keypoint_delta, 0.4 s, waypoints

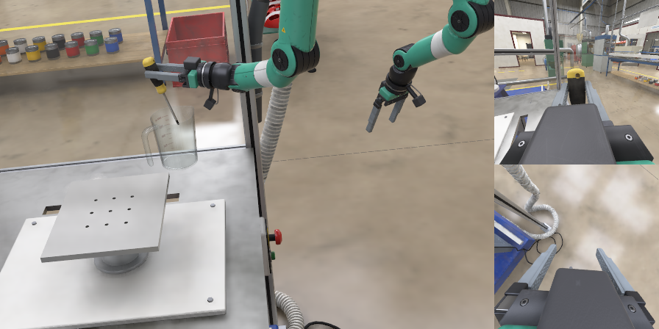R 310 831 1653, -22 92 33, 83 0 56, 80. L -301 573 1556, -94 -4 34, 34 -10 94, 33. Base. Camera 1609, -5 49 87, 100 10 0

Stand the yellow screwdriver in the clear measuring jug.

R500556500 L500556500489503469511496531 B500500500
